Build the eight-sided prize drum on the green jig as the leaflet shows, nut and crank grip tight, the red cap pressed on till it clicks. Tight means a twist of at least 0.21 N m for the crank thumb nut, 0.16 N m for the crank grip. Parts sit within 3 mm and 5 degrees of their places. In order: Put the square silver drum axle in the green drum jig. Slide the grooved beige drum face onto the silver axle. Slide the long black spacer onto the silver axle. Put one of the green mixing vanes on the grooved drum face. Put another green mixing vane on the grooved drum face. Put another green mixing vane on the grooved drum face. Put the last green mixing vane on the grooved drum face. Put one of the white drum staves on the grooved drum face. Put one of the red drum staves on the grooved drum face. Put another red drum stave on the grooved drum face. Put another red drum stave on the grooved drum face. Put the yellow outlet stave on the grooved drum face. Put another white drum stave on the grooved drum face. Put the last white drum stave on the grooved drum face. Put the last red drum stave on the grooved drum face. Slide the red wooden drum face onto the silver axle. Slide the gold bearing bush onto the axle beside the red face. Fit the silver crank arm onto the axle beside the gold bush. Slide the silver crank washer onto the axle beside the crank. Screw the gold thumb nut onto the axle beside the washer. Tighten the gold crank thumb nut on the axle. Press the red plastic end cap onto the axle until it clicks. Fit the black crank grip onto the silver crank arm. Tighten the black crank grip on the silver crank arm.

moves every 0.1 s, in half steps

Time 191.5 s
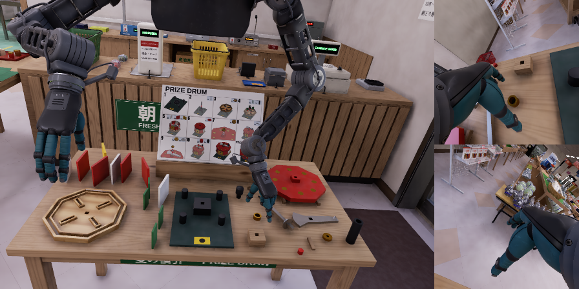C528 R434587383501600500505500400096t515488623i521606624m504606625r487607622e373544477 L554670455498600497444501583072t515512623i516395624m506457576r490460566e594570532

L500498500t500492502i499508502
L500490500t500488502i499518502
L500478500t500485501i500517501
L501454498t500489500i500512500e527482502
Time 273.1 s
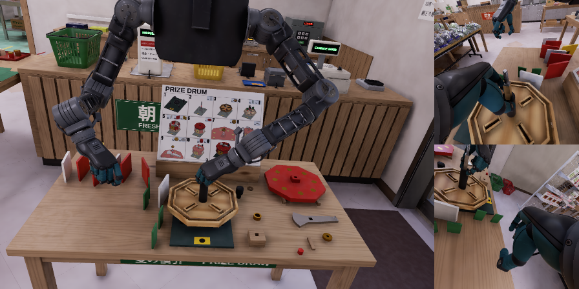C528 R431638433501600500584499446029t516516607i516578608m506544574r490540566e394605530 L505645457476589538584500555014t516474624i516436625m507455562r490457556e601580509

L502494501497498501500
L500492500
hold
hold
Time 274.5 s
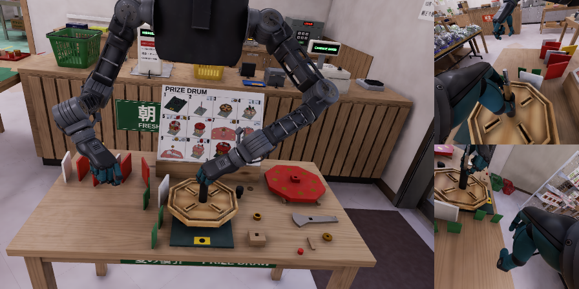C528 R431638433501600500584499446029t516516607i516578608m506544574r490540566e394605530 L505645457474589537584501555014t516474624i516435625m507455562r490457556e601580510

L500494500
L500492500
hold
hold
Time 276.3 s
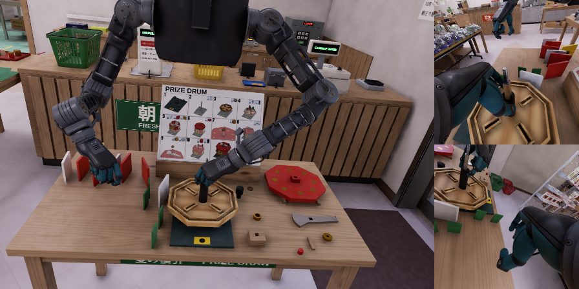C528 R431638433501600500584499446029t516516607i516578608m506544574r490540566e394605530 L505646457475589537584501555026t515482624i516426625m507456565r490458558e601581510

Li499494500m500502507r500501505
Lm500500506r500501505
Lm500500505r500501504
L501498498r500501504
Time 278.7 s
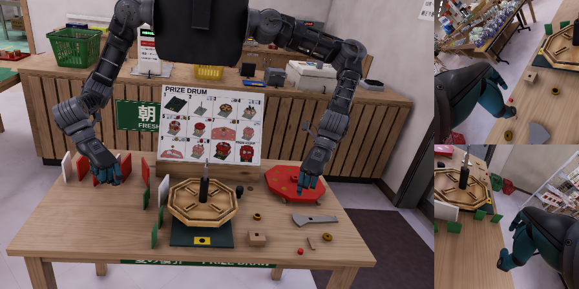C528 R431638433501600500584499446029t516516607i516578608m506544574r490540566e394605530 L583636444500600500553500585030t515484624i515423625m507457574r490459566e628548538

L510520499
hold
hold
L500500500
hold
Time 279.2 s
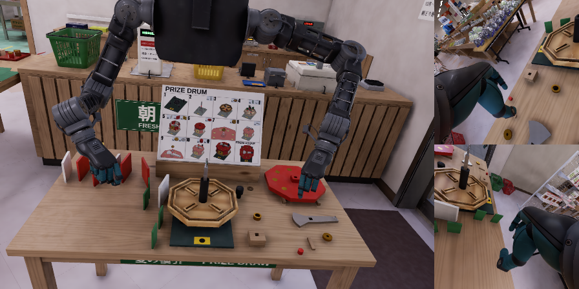C528 R431638433501600500584499446029t516516607i516578608m506544574r490540566e394605530 L584637444500600500553500585030t515484624i515423625m507457574r490459566e628549538

Rt500500501i500501502m500500501
Rt501496508i501507510m499501512
Rt503487515i502517516m498513534
Rt499477515i505523513m499544547
Rt498477508i505516506m501557536
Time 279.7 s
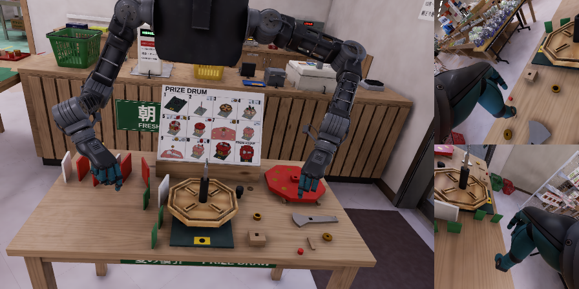C528 R431638433501600500584499446048t518508619i517592622m505549599r490540566e394605530 L584637444500600500553500585030t515484624i515423625m507457574r490459566e628549538

Rt498486501i506506501m502548515
Rt499494499i504503500m502525502
hold
Rm500503500
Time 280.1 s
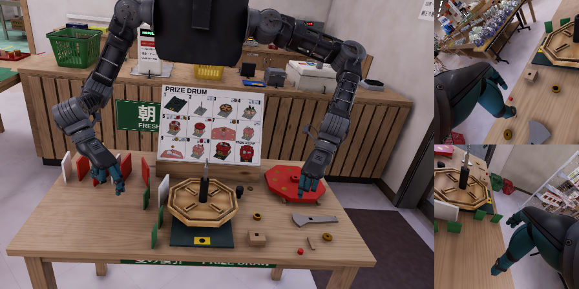C528 R431638433501600500584499446096t515488623i524605624m507606626r490540566e394605530 L584637444500600500553500585030t515484624i515423625m507457574r490459566e628549538

Ri500501500
R503496499t500511501i500485501m500488500
R506486497i500486501
R525480489500496500500t500514501i500488500m500489500
R548480477500488500500t500512500i500490500m500489500 L500500500
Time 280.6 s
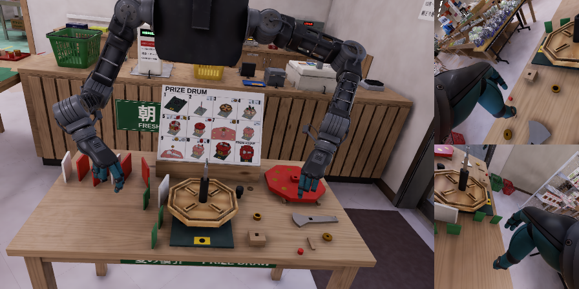C528 R432636433501600500584499446080t515498624i524592626m507595626r490540566e394605528 L584637444500600500553500585030t515484624i515423625m507457574r490459566e628549538

R574490469500480500500t500512500i500488500m500488500
R590500462500474500500t500512500i500489500m500488500
R598510460500470500500t500511500i500489500m500488500
R599518458500470500500t500510500i500488500m500488500
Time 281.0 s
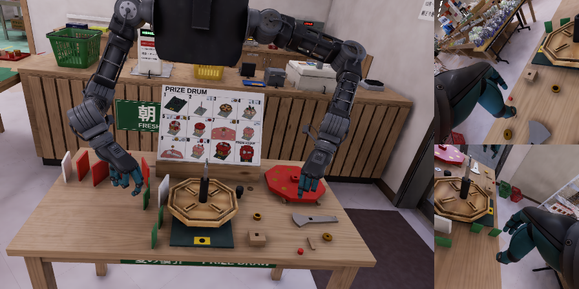C528 R447635426500600500591500460052t515513625i524579626m506582626r490540566e401604515 L584637444500600500553500585030t515484624i515423625m507457574r490459566e628549538

R592530461500470500500t500509500i500487500m500487500
R583546465498470499500t500509500i500494500m500489500e562486441
R566562474498472499500t500509500i500495500m500494500e554486455
R544574484498478499500t500504500m500497500e528484463
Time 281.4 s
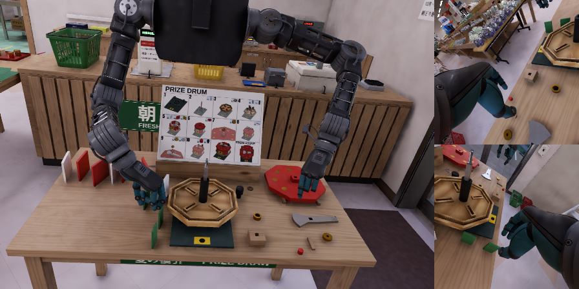C528 R467644418501600500598499482025t515526625i524566626m506566626r490540566e413601503 L584637444501600500553500585030t515484624i515423625m507457574r490459566e628549538

R521572492500486500500t500500499m500498499e506486474
R505554496t500502500
R501530498t500502500
hold
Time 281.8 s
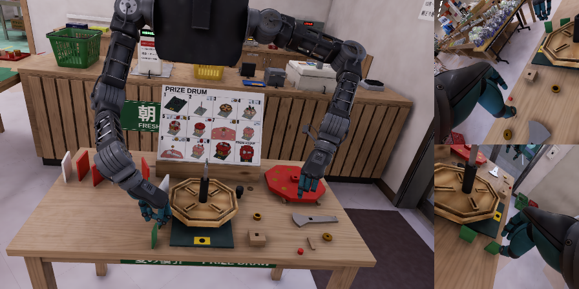C528 R470655417500600500599500489021t515528624i524564626m506564625r490540566e414599499 L584637444500600500553500585030t515484624i515423625m507457574r490459566e628549538

hold
hold
hold
R500512500
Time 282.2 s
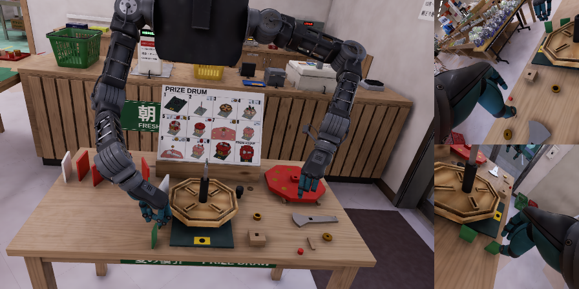C528 R470655417501600500599499488020t515529624i524564626m506564625r490540566e414599499 L584637444500600500553500585030t515484624i515423625m507457574r490459566e628549538

R500524500e495496497
R502534501e491494492
R498536499e495494492
R500534500
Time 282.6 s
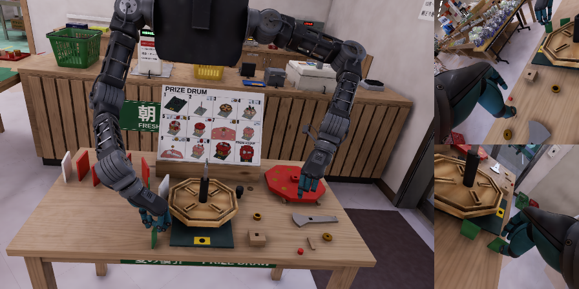C528 R470662417500600500599500488020t515529624i524564626m506564625r490540566e413598498 L584637444500600500553500585030t515484624i515423625m507457574r490459566e628549538

R502526501
R502516501
hold
hold
Rt500505500i500494500m500496501
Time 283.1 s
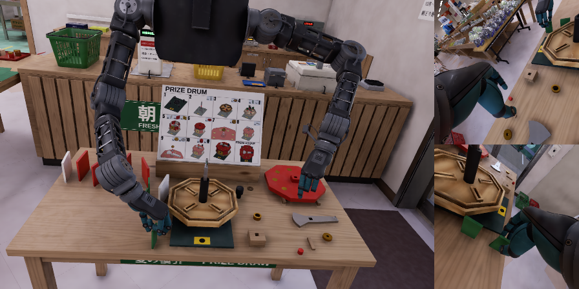C528 R470665417501600500599499488020t515529624i524564626m506564625r490540566e414598498 L584637444500600500553500585030t515484624i515423625m507457574r490459566e628549538

hold
Rt500505500i500493500m500495500
Rt500505500i500493500m500494500
Rt500505500i500493500m500494500
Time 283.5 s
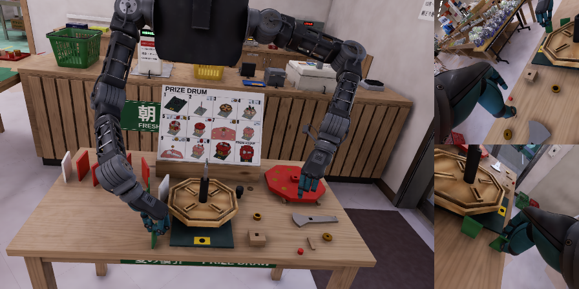C528 R470665417501600500599499488007t515535625i524556626m506558626r490540566e414598498 L584637444500600500553500585030t515484624i515423625m507457574r490459566e628549538

Rt500505500i500494499m500494500
Rt500501499i499497499m500498499
Rt500507497i498496498m500497498r500500499
Rt501513495i498494497m499496497r500500497
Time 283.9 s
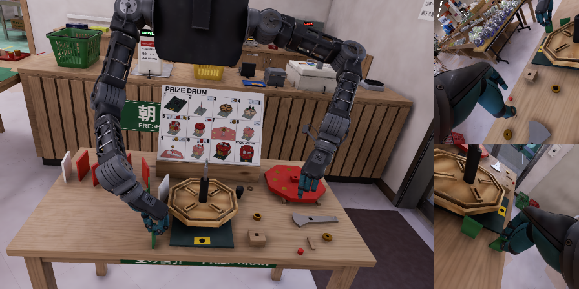C528 R470665417501600500599499488003t515536625i524553626m507555626r490540566e414598498 L584637444500600500553500585030t515484624i515423625m507457574r490459566e628549538

Rt502516494i498492497m499494497
Rt502515495r500500497
Rr500500497
R500492500
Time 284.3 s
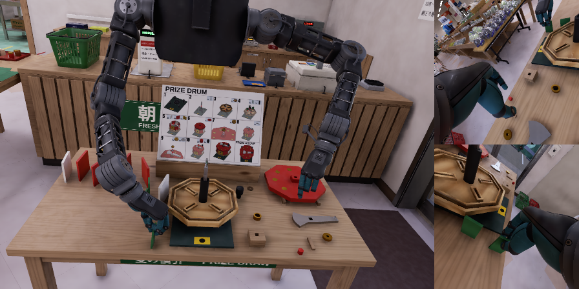C528 R470665417501600500599499488001t515537624i524553626m506555625r490540562e414598498 L584637444500600500553500585030t515484624i515423625m507457574r490459566e628549538

R500482500r500500497
R502460501500504500500
R504438505500514500500r500501497
R515426518499526497500
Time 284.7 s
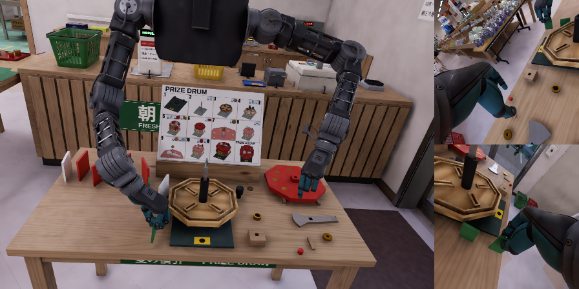C528 R470659417501600500599499486001t515537624i524553626m506555625r490540559e412599500 L584637444500600500553500585030t515484624i515423625m507457574r490459566e628549538

R530430536501538498500
R548446556501544498500r500501498
R559462569499550497500
R567476579499552497500
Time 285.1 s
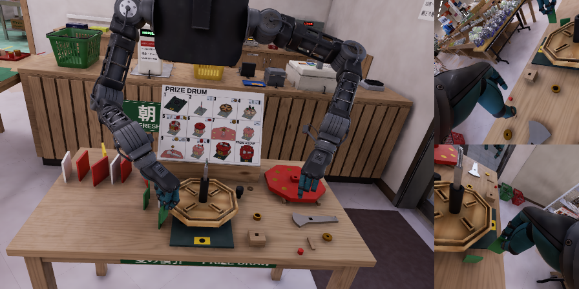C528 R479646427502600499590498456001t515538624i524553626m506555625r490542556e409605512 L584637444500600500553500585030t515484624i515423625m507457574r490459566e628549538

R568484582499552497500e528532583
R566492573499546497500e522522569
R557504566499536497500e509512547
R542514548498522499500e501506526
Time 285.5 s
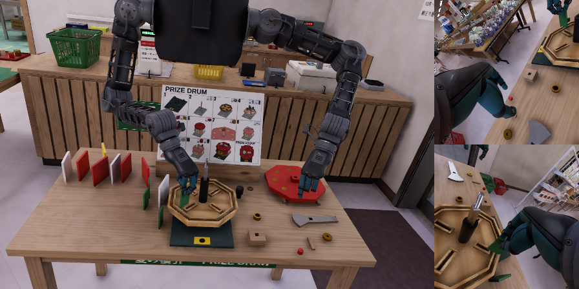C528 R491644443503600498572496430001t515538624i524553626m506555625r490542556e413610527 L584637444500600500553500585030t515484624i515423625m507457574r490459566e628549538

R525520529e499504513
R511518513
hold
R500504500
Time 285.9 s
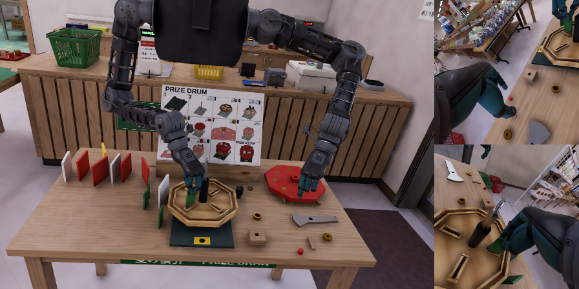C528 R495647447503600497569496427001t515538624i524553626m506555625r490542556e413610529 L584637444500600500553500585030t515484624i515423625m507457574r490459566e628549538

hold
hold
hold
hold
R501496503497500501500
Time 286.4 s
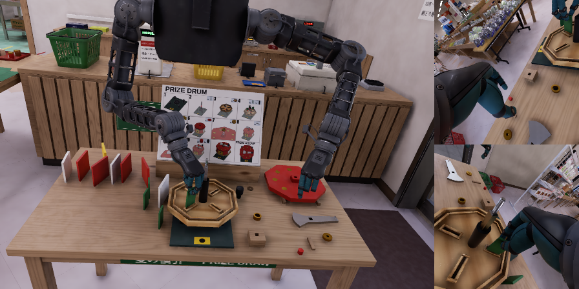C528 R495647447503600497569496428001t515538624i524553626m506555625r490542556e413610529 L584637444500600500553500585030t515484624i515423625m507457574r490459566e628549538

R501494503493500500500
R501492505491500499500
R501492503491502499500
hold
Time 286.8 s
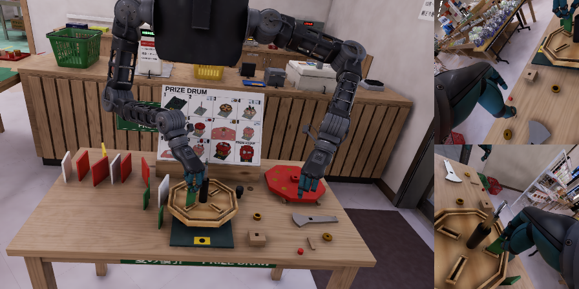C528 R495646447503600492569492428001t515538624i524553626m506555625r490542556e412611531 L584637444500600500553500585030t515484624i515423625m507457574r490459566e628549538

R500500500497500501500
R500500500
hold
hold
R500506500503500499500
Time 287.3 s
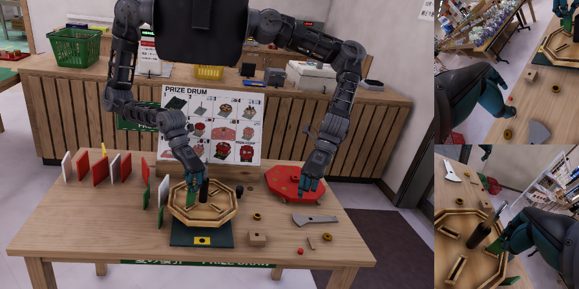C528 R495646447503600491569491428001t515538624i524553626m506555625r490542556e412611531 L584637444500600500553500585030t515484624i515423625m507457574r490459566e628549538

R498514499505498499500
R498516499
R498516499
R500514500
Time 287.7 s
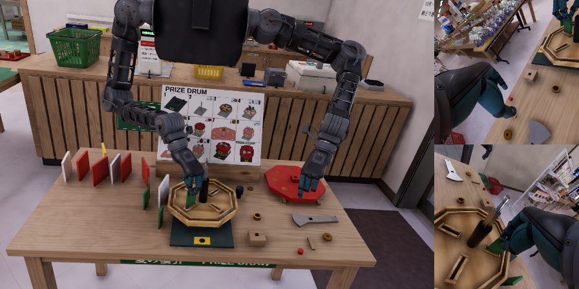C528 R495648447504600493569492428001t514538624i524553626m506555625r490542556e412610530 L584637444500600500553500585030t515484624i515423625m507457574r490459566e628549538

R501516503
R500516504
hold
hold
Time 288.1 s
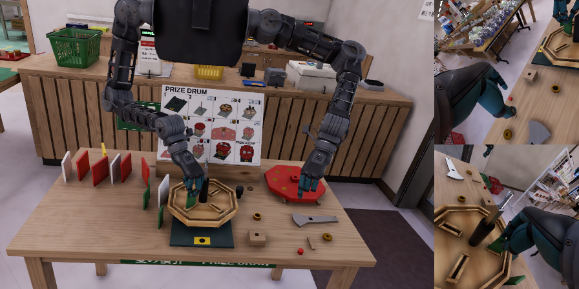C528 R495650447504600493569493428001t514538624i524553626m506555625r490542556e412611531 L584637444500600500553500585030t515484624i515423625m507457574r490459566e628549538

Rt502510497i498493498m500495498r500501500
Rt501503499i499498499m500498499
Rt500499500i500501500m500501500r500499500
Rt500497500i500504500m500503500r500499500
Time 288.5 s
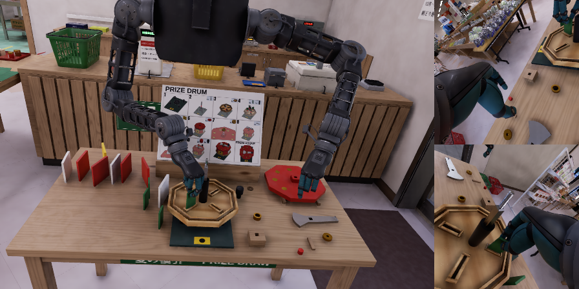C528 R495650447504600493569493428004t514536624i524554626m506556625r490542556e412611531 L584637444500600500553500585030t515484624i515423625m507457574r490459566e628549538

Rt500496500i500506500m500505500
Rt500491500i500513500m500509500r500499504
Rt501495500i500509499m500507500r500498506
Ri500505499m500504500r500498506
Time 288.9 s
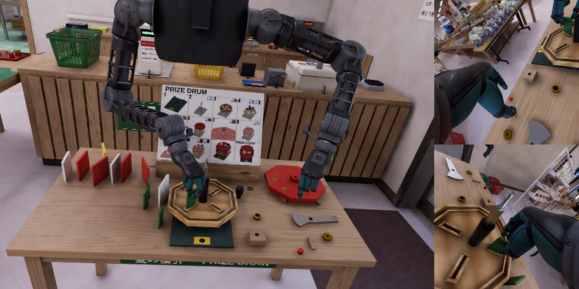C528 R495650447504600493569493428021t515529624i524565625m506564625r490540560e412611531 L584637444500600500553500585030t515484624i515423625m507457574r490459566e628549538

Rr500499506
Ri500499500r500500504
R500498500
R500484500r500501501
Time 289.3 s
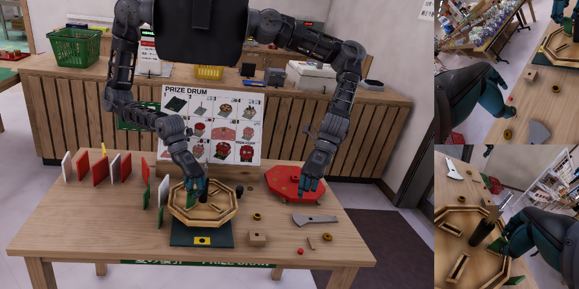C528 R495650447504600493569493428020t515529624i524564625m506564625r490540565e412611531 L584637444500600500553500585030t515484624i515423625m507457574r490459566e628549538

R497470501
R490458506502498501500r500500501
R477454515501492503500
R456464532497474505500
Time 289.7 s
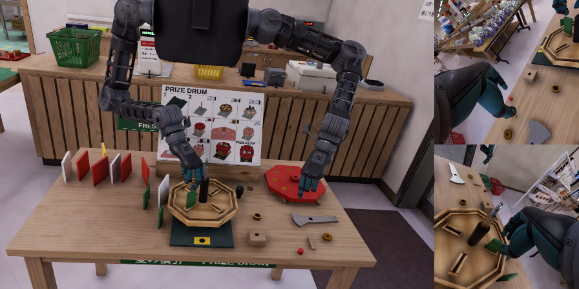C528 R492641449503600493572493431020t515529624i524564625m506564625r490540566e410610530 L584637444500600500553500585030t515484624i515423625m507457574r490459566e628549538

R436480546496458507500
R420496557495446509500
R416502560493440508500
R415508561491436507500
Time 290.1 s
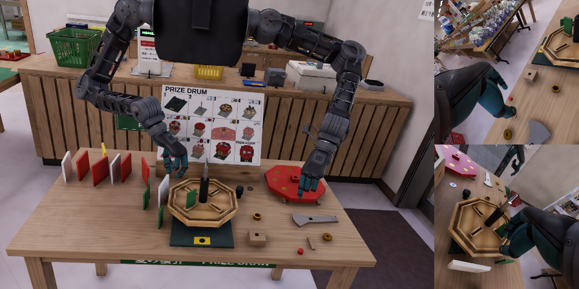C528 R476640460500599488593495463020t515529624i524564625m506564625r490540566e388602531 L584637444500600500553500585030t515484624i515423625m507457574r490459566e628549538

R415512561491436507500
R415520561491436507500
R417528558490438506500
R429546549491448504500e444444513
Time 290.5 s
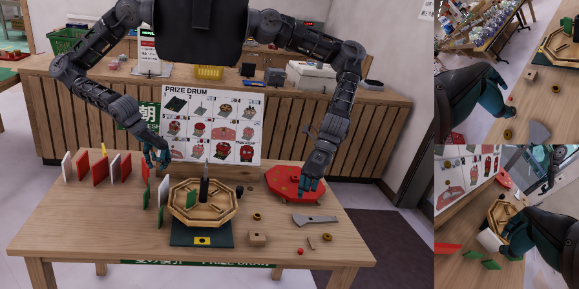C528 R459645471502598481600499506020t515529624i524564625m506564625r490540566e367587532 L584637444500600500553500585030t515484624i515423625m507457574r490459566e628549538

R448560537495460501500
R473558522497476501500
R489544507
R496524502
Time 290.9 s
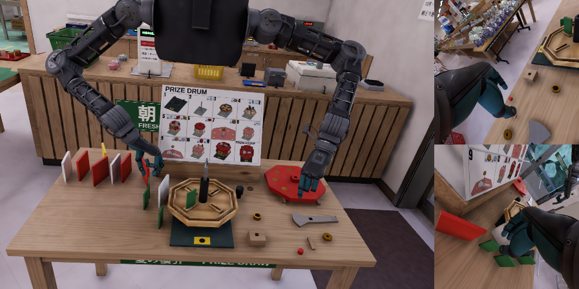C528 R454655475505598479598500520020t515529624i524564625m506564625r490540566e364583534 L584637444500600500553500585030t515484624i515423625m507457574r490459566e628549538

hold
hold
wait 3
R500512500
R500524500
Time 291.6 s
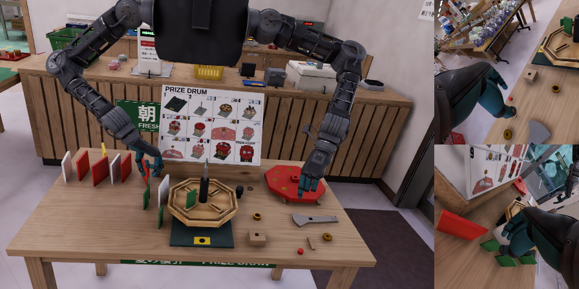C528 R454655475504598479598500520020t515529624i524564625m506564625r490540566e364584534 L584637444500600500553500585030t515484624i515423625m507457574r490459566e628549538

R502534501
R500536500
R500534500
R500528500
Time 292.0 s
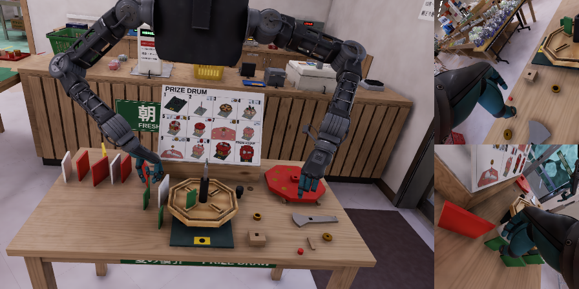C528 R454663475504598480598500520020t515529624i524564625m506564625r490540566e366586534 L584637444500600500553500585030t515484624i515423625m507457574r490459566e628549538

hold
hold
R500500500
Rt500504500i500496500m500495500
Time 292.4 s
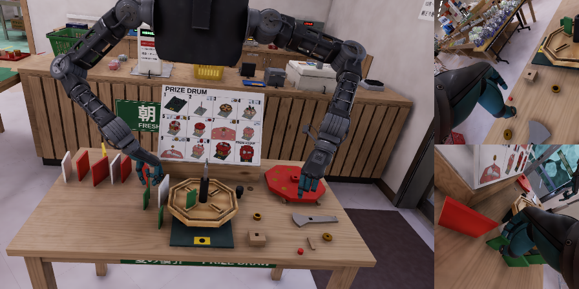C528 R454665475504598479598500520020t515529624i524564625m506564625r490540566e367587534 L584637444500600500553500585030t515484624i515423625m507457574r490459566e628549538

hold
Rt500504500i500495500m500495500
Rt500504500i500495500m500495500
Ri500495500m500495500
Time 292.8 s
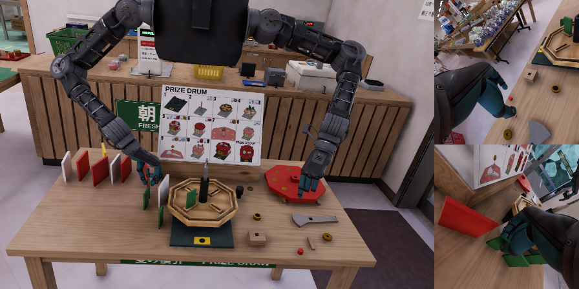C528 R454665475504598479598500520008t515535624i524558625m506557626r490540566e367587534 L584637444500600500553500585030t515484624i515423625m507457574r490459566e628549538

Rt500503500i500495500m500495500
Rt500504500i500495500m500494500
Rt499500500i500495500
Rt500505498i499498499m500498498r500500499
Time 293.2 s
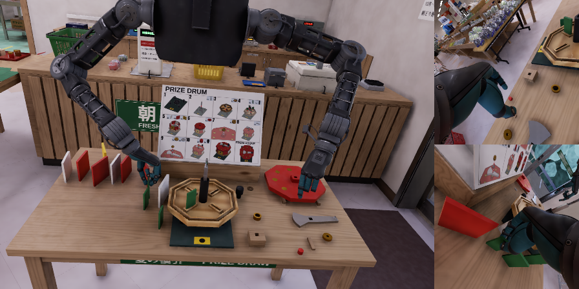C528 R454665475504598479598500520003t515535625i524554626m506553626r490540566e367587534 L584637444500600500553500585030t515484624i515423625m507457574r490459566e628549538

Rt501511496i499497498m499497497r500500497
Rt502516494i498496497m499496496
Rt501514495m499494497r500500497
Rt501513496i498493497r500500497
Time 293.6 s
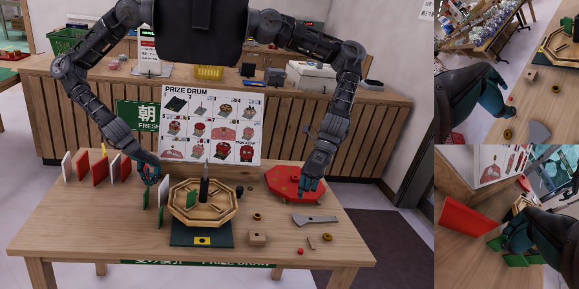C528 R454665475504598479598500520001t515538623i523555625m506554625r490540563e367587534 L584637444500600500553500585030t515484624i515423625m507457574r490459566e628549538

R500498500r500500497
R500486500t501512496r500500497
R500470500500498500500m500493497r500500497
R501442498500492500500
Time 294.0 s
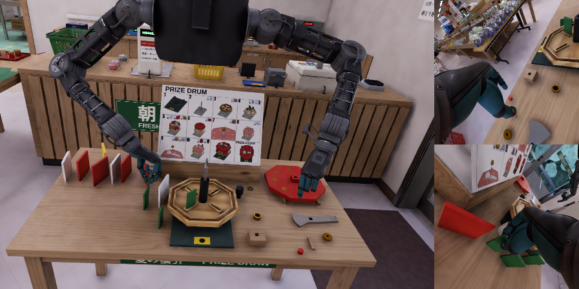C528 R454661475505598479598500521001t515538624i523554625m506554625r490540559e366586534 L584637444500600500553500585030t515484624i515423625m507457574r490459566e628549538

R506420497501484498500r500501498
R517404494501474498500
R535404492503466499500
R560416489503462499500r500501499
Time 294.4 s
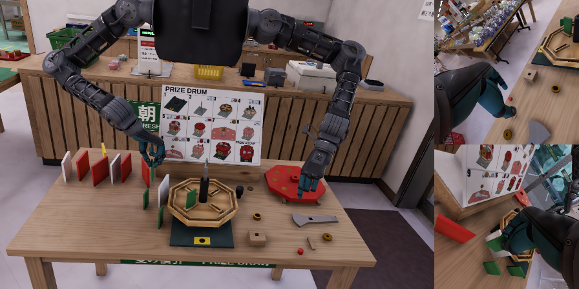C528 R459642474509598481592499539001t515538624i523554625m506553625r490541557e364583528 L584637444500600500553500585030t515484624i515423625m507457574r490459566e628549538

R584436484503460499500
R599460482501460498500
R604478480503460499500r499501499
R604500480503460499500
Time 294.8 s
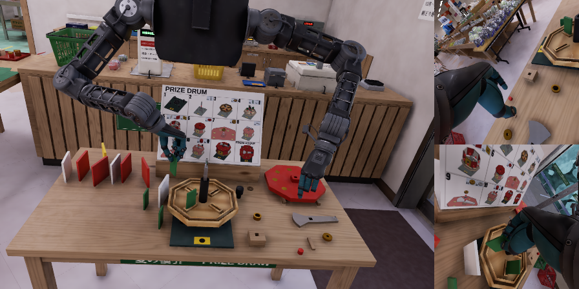C528 R479635471514598486577498563001t515538624i523554625m506553625r490542556e380591512 L584637444500600500553500585030t515484624i515423625m507457574r490459566e628549538

R597516481503462499500
R574540485501472498500
R546556492500482500500
R520556498500492500500
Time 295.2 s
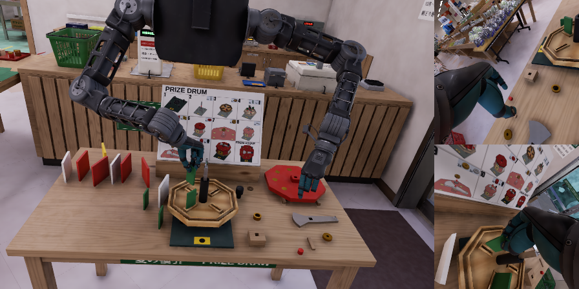C528 R493643469517598490564497577001t515538624i523554625m506553625r489543556e397595502 L584637444500600500553500585030t515484624i515423625m507457574r490459566e628549538

R508540498
R501522498
hold
hold
hold
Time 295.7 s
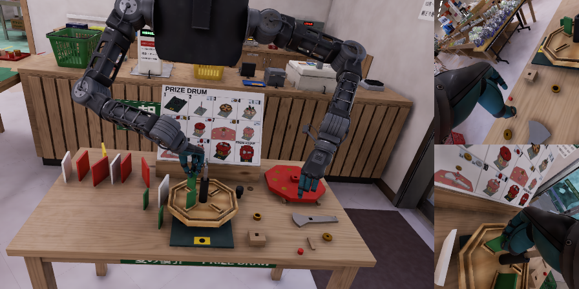C528 R493647469517598490564497577001t515538624i523554625m506553625r489543556e399597502 L584637444500600500553500585030t515484624i515423625m507457574r490459566e628549538

R500500500499500495500
R498502499499500490500
hold
R497502501499502497500
